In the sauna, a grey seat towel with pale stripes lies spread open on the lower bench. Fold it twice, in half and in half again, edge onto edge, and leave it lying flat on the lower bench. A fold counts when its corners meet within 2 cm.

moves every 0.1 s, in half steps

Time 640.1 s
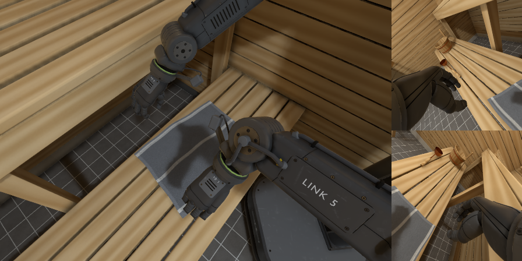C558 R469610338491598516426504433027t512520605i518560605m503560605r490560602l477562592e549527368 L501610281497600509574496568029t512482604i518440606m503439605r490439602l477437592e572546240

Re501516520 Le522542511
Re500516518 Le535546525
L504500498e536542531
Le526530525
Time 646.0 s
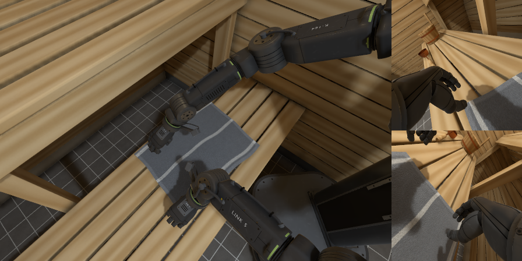C558 R469666338491598516426504433027t512520605i518560605m503560605r490560602l477562592e550586372 L486666284490598515574497568029t512482604i518440606m503439605r490439602l477437592e560598242

Le447442484
Le449440492
Le452438502
L502498495e456436511
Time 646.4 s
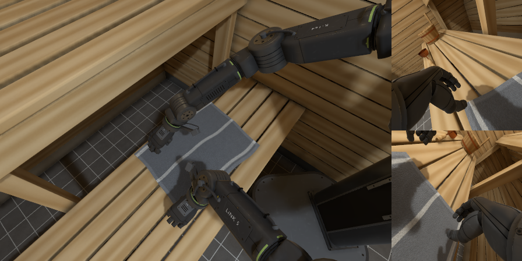C558 R469666338491598516426504433027t512520605i518560605m503560605r490560602l477562592e550586372 L486666284490598516574497568029t512482604i518440606m503439605r490439602l477437592e552589240

Le461434520
L502498495e464434527
Le469436536
Le474438542
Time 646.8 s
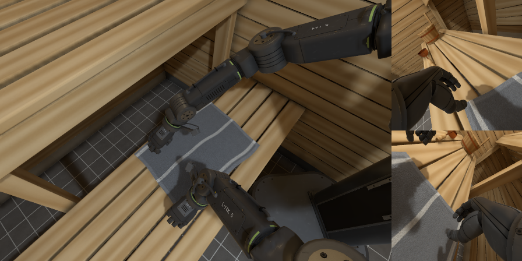C558 R469666338491598516426504433027t512520605i518560605m503560605r490560602l477562592e550586372 L486667284490598516574497568029t512482604i518440606m503439605r490439602l477437592e546579243

Le483442549
Le489456544
L500496496
hold
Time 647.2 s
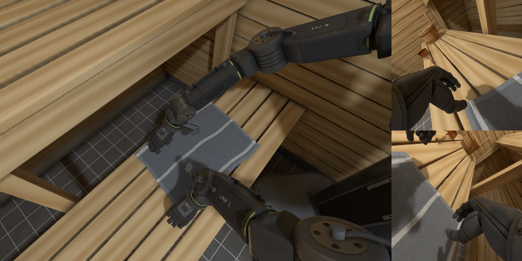C558 R469666338491598516426504433027t512520605i518560605m503560605r490560602l477562592e550586372 L486666283490598516574497568029t512482604i518440606m503439605r490439602l477437592e543571249

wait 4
R502496499
hold
Re498506505 Le496502497
L502496499
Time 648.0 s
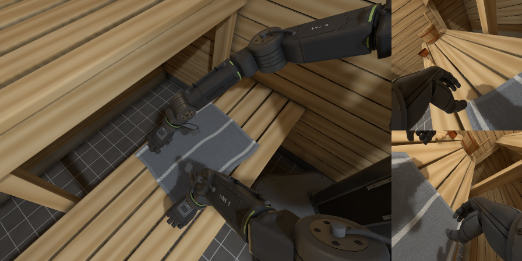C558 R469666338491598516426504433027t512520605i518560605m503560605r490560602l477562592e550586372 L486666283491598515574496568029t512482604i518440606m503439605r490439602l477437592e543571250

Re500514513 Le489502492
Re501516515 Le488500490
Re501520520 Le487504488
Re501522520 Le487504488
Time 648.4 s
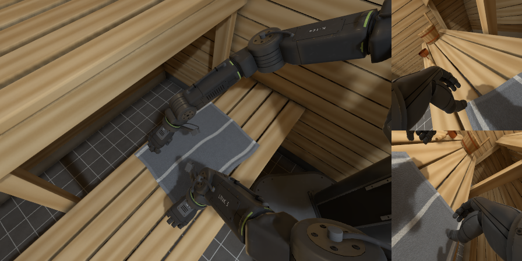C558 R469666338491598516426504433027t512520605i518560605m503560605r490560602l477562592e550588375 L486666283490598515574497568029t512482604i518440606m503439605r490439602l477437592e541571248

R502496499e501524520 Le487504488
Re501526520 Le487504488
Re501528520 Le487506488
Re502530521 Le488508486
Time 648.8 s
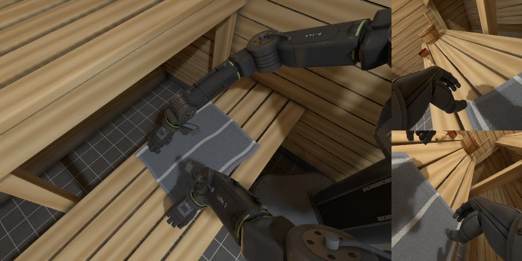C558 R469666338491598516426504433027t512520605i518560605m503560605r490560602l477562592e550592379 L486666283490598515573497568029t512482604i518440606m503439605r490439602l477437592e539571246

Re502532521 Le488510486
Re502534521 Le490510485
Re501534520 Le491512487
Re500534518 Le493512486
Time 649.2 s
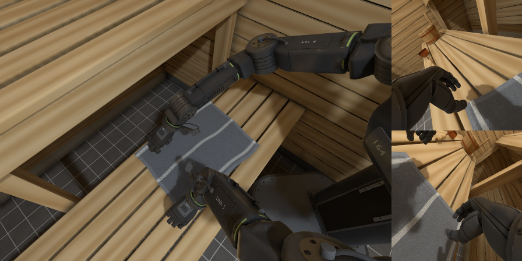C558 R469666338491598516426504433027t512520605i518560605m503560605r490560602l477562592e551597382 L486666283490598515573497568029t512482604i518440606m503439605r490439602l477437592e537572244

R502496499e500534518 Le494512485
Re499536516 Le495514487
Re499538516 L501498497e497516486
Re500538513 Le497516486
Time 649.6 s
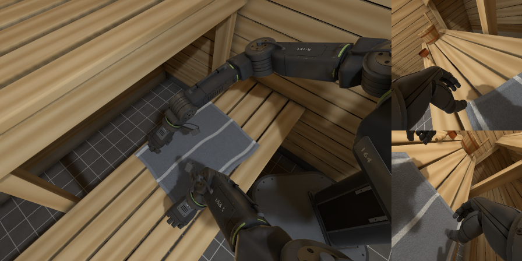C558 R469666338491598516426504433027t512520605i518560605m503560605r490560602l477562592e551602385 L486666283490598515573497568029t512482604i518440606m503439605r490439602l477437592e537574242

Re499536512 Le500516487
Re498536510 Le501516488
Re498536510 Le501518488
Re498536510 Le502520490
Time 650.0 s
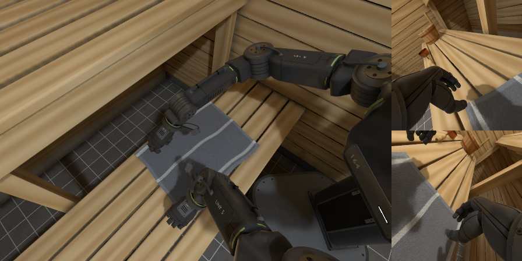C558 R469666338491598516426504433027t512520605i518560605m503560605r490560602l477562592e551608387 L486666283490598515573496568029t512482604i518440606m503439605r490439602l477437592e537576240

Re497536508 Le503520489
Re497536508 Le503520489
R502500499e496538506 Le503522489
Re496538506 L502500499e506522490
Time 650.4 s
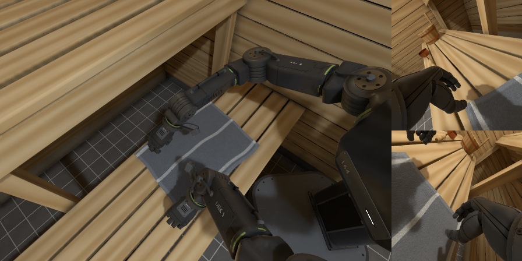C558 R469666338490598516426503433027t512520605i518560605m503560605r490560602l477562592e551613389 L486666283490598515573496568029t512482604i518440606m503439605r490439602l477437592e537578238

Re497534504 Le504520491
Re497530504 Le505520493
Re496524502 Le504516494
Re496520502 Le504516495
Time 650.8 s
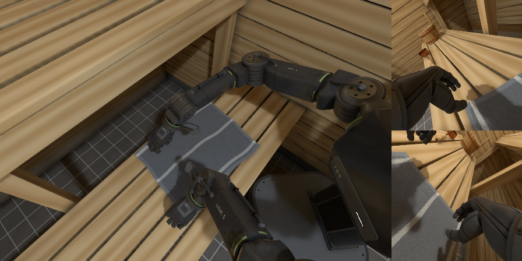C558 R469666338491598516426504433027t512520605i518560605m503560605r490560602l477562592e551618390 L486666283490598515573496568029t512482604i518440606m503439605r490439602l477437592e538581236

L502500499
R502500499e497514499 Le502512499
hold
hold
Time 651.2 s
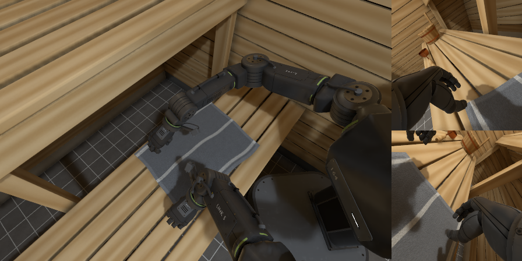C558 R469666338491598516426504433027t512520605i518560605m503560605r490560602l477562592e551620390 L486666283491598515573496568029t512482604i518440606m503439605r490439602l477437592e538582236

hold
hold
R476504497 L502504499
R447510493 L502510499497500499500e495524498
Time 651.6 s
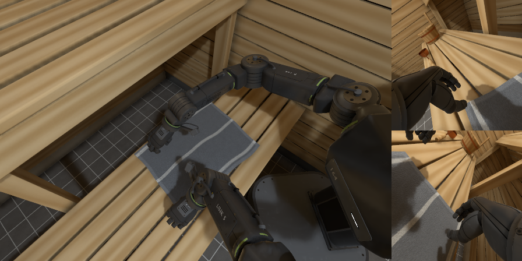C558 R468666338491598516426504433027t512520605i518560605m503560605r490560602l477562592e550620390 L486666283491598515573497568029t512482604i518440606m503439605r490439602l477437592e538582236

R411516489 L502516499496500497500e494530496
R388520488 L500522500495500496500e493536499
R383524486 L502526499e492540497
R393526488 L502528499496502497500e493538499
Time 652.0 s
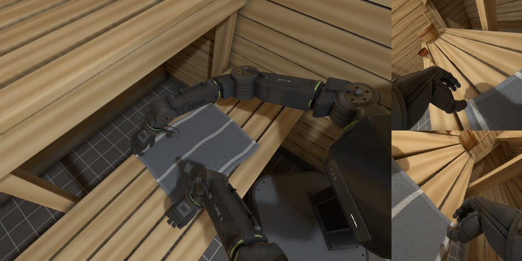C558 R454669337492598515426504433027t512520605i518560605m503560605r490560602l477562592e541622377 L486669283492599513573497568029t512482604i518440606m503439605r490439602l477437592e538587235

R418526488499500503500 L502526499e494538496
R440522492 L502522499e495532496
R466514495 L502516499500500500500e497524495
Le498516496
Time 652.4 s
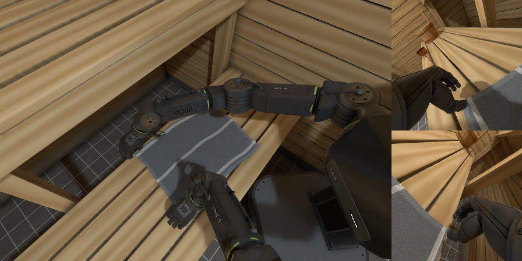C558 R442673336491599514426503433027t512520605i518560605m503560605r490560602l477562592e534622363 L486673283493599512574497567029t512482604i518440606m503439605r490439602l477437592e537592235

R495502498
hold
hold
hold
R504518500 L504518498e498522496
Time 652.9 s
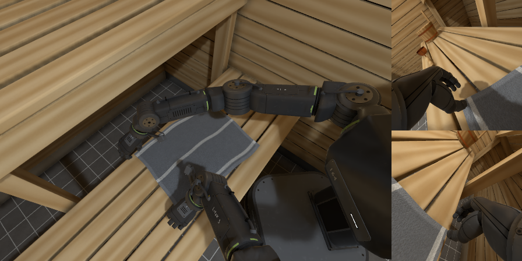C558 R441674336491598515426503433027t512520605i518560605m503560605r490560602l477562592e533622362 L486674283493599512574497568029t512482604i518440606m503439605r490439602l477437592e537593234

R506536499502500499500 L505536497e496538497
R506548499 L505548497e496554493
R506546499 L505546497e497548495
R504536498 L504536498e499536498
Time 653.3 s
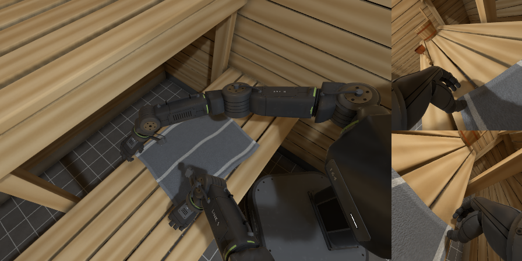C558 R442679336491598515426504433027t512520605i518560605m503560605r490560602l477562592e533624360 L487679283493599512574497567029t512482604i518440606m503439605r490439602l477437592e536599234

R504522498 L504524498e499522503
R504512498 L502514499
L502506499
hold
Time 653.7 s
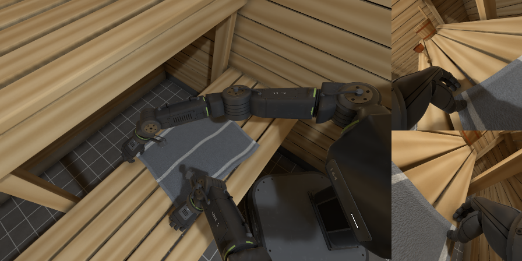C558 R442682336491598515426503433027t512519605i517560605m503560605r490560602l477562592e533625358 L487682283493599512574497567029t513482604i518440606m504440605r490439602l477437592e536601234

Rt501499500
Lm500500501
hold
Rt501503500i500497500m500497500r500497500l500497500 Lt500497500i500504500m500501501r500503500l500502500
Rt500505500i500495500m500495500r500495500l500495500 Lt500495500i500506500m500504501r500505500l500505500
Rt500505500m500495500r500495500l500495500 Li500506500m500504500r500505500
Rt500505500i500494500m500495500r500495500l500495500 Lt500495500i500506500m500505500r500505500l500505500
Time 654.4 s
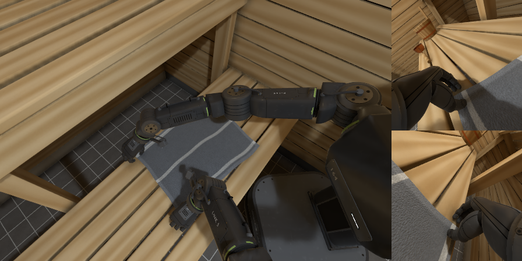C558 R442682335491598515426503433021t512522605i517557606m503556605r490556602l477558592e533625358 L487682283493599512574497568023t513479605i518445606m504442605r490443602l477441592e536601234

Rt500505500i500494500m500495500r500495500l500495500 Lt500495500i500506500m500505500r500505500l500505500
Ri500493500m500495500r500495500l500495500 Li500506500m500504500r500505500l500506500
Rt500505500i500493500m500495500r500494500l500495500 Lt500495500i500506500m500504501r500505500l500506500
R503504501t500506500i500492499m500495500r500494500l500495500 Lt500494499i500506499m500504500r500505500l500506500
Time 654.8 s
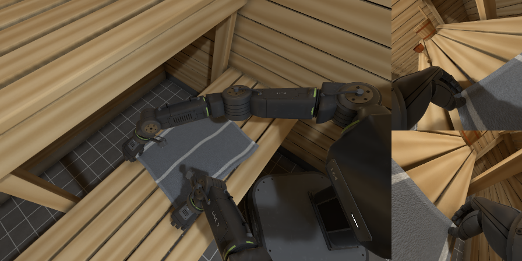C558 R442682335491598515426503433013t512526605i517553606m503550605r490551602l477552592e533625358 L487682283493599512574497567015t513476605i518451606m504446605r490448602l477446592e536601234

Rt500506500i501492499m500495500r500494500l500495500 Li500507499m500505500r500505500l500506500
Rt500507499i501492499m500495500r500494500l500494500 Lt500494500i500506499m500505500r500505500l500506500
Rt500508499i500493499m500494499r500494500l500494500 L502504499m500504500r500506500l501506500
Ri500493498m500494499r500494500l501494500 Lt499495500i500505499m500504500r500506500l501506500
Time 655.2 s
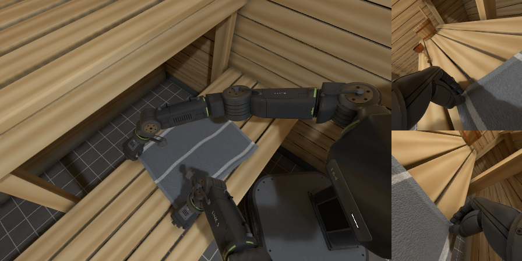C558 R442682336491598515426503433002t512530605i518546606m503545606r489543603l476545592e533625358 L487682283493599512574497567005t513472605i518457606m504452605r489455602l476454592e536601234

Rt501502499i499493498m500494499r500495499l501495500 Lt499496500m500505500r500506500l501506500
Rm500495500 Lt499498499m500505500r500505500
R503506501 Lm500505500
Rt502506498i500498499m500500499 Li499502499m500506500
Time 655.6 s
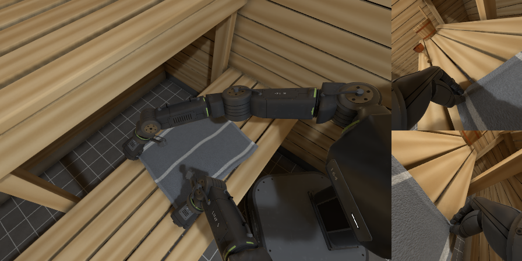C558 R442682335491598515426504433000t511530605i518542605m503539606r489538602l477540592e533625358 L487682283493599512574497567002t513473605i518458605m504457606r489461603l477460592e536601234

R503504501t503512497i500496498m500499498 L502504499t499495499i499503499m500502500
Rt503518494i499493497m501498498 Lt500489497i499505498m500501499
Rt503519494i499492497 Lt501483495i499508497m500501498
Rm501497499 Lt501480493i499510495m500503497
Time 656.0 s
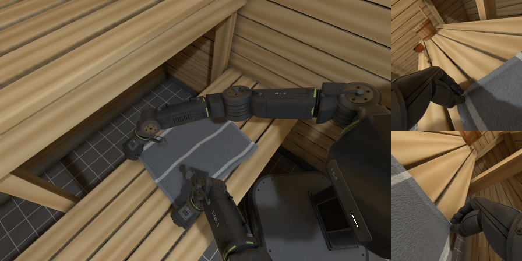C558 R442682336491598515426504433000t511532604i518543605m504540605r489538602l477540592e533625358 L487682283493599512574497567001t513472605i518458605m504458606r489462603l477460592e536601234

Li499510496
Lm500503498
Ri498491496
Rm500497498
Li498510496
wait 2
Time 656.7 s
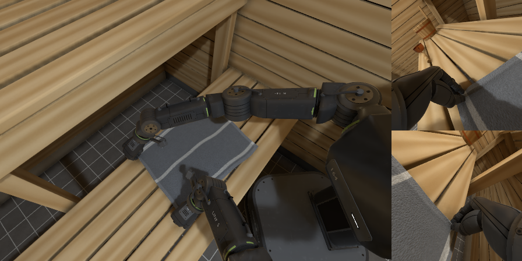C558 R442682336491598515426504433000t511535604i517544606m504539604r489538602l477540592e533625358 L487682283493599513574497567000t513471605i520460605m503458605r489462603l477460592e536601234

hold
R500480496 L497478495
R495450491500498500500 L493450490502500499500
R490412485499496507500 L490412485506504499500
R488386481500494513500t503512495i500492497m500497499 L491390482510506497500t501486496i497507497m500502499e508434449
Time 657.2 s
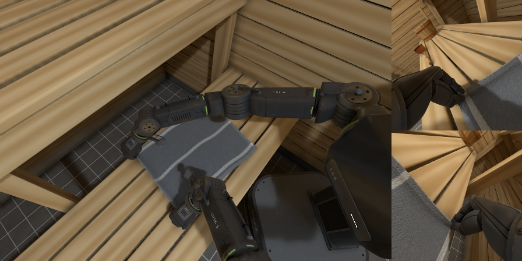C558 R441679335491598515427504432000t511536604i517544606m504539605r489538602l477540592e533623359 L486679282493599513574496567000t513471605i520460605m503459604r489462603l477460592e536598231

R492406484t502507497i500494498m499498499 L493406486t500490497i497505498m500501500e509442460
R497442490t502509497i500493498 L495442491506504499500
R500476496t502510496i500492497
Rt502508497i500493497
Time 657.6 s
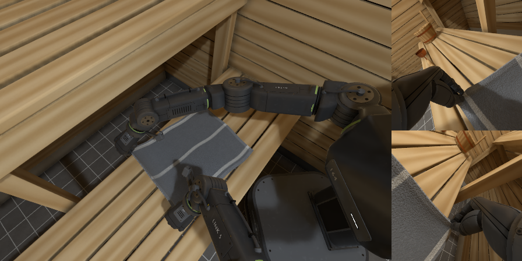C558 R439666333485598515428500431000t512536604i518544606m503539605r489538602l477540592e533619362 L485666280495598517576493565000t512471605i518459605m503458605r489462603l477460592e537590226

Rt501505498i500495498
Rm501499500
Ri499494498
hold
Rm500498499
R504496498
hold
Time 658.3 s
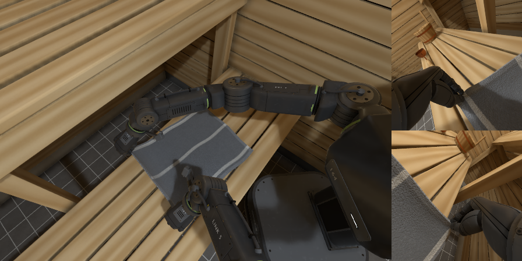C558 R439666333485598515428500431000t512536604i518544606m503540605r489538602l477540592e533619362 L485665280495598517576493565000t512471605i518459605m503458605r489462603l477460592e537590226

hold
hold
R495452491500498509500 L498454492505504497500
R490408485501498515500 L493410486511508495500
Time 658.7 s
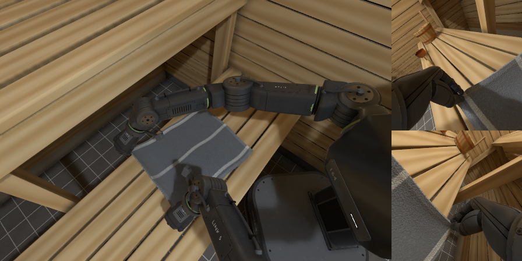C558 R439663332484597515428499430000t512536604i518544606m503540605r489538602l477540592e533619363 L485663280495598518576491564000t512471605i518459605m503458605r489462603l477460592e537590225

R485370479501496520500 L488372481515512494500
R490362480501494520500 L491362482516514496500e525434447
R512380505504496512500 L512378505518514495500e527426468
R540406534506498504500 L540404534520514494500e524432485
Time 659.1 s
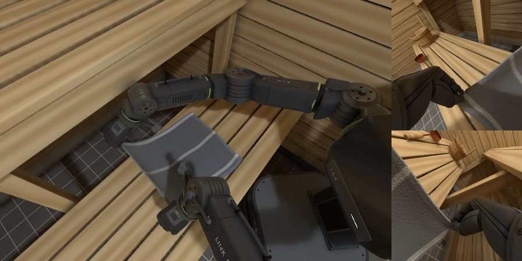C558 R438643330475595516430493429000t512536604i518544606m503540605r489538602l477540592e533612365 L484643279499596527580484558000t512471605i518459605m503458605r489462603l477460592e541580217

R567448565509502495500t501507498i499494498e537478585 L569446564518512495500e514454506
R585486582508504489500t501508497i499493497 L587486583516512496500e503482519
R595520593509504487500t502510497i499492497m501497499 L598520591513510495500t502489497i499507497m500502499e494500532
R598540596510504484500t502511496i499491497m501497498 L599540593513510495500e489512539
